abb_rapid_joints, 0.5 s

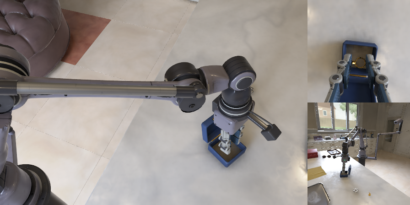R joints 9 35 111 -5 87 -120, 549 -107 956, 4 -10 -99, -93 -37 0, 25. Camera 309 -343 1567, 15 57 -81, 93 -36 -8
MoveAbsJ [8.8,34.6,111.4,-5.2,86.7,-120.4], vmax, fine, tool0;
g_MoveTo 25.4;

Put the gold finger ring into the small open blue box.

MoveAbsJ [8.9,35.2,111.8,-5.5,87.1,-116.9], vmax, fine, tool0;
g_MoveTo 12.6;
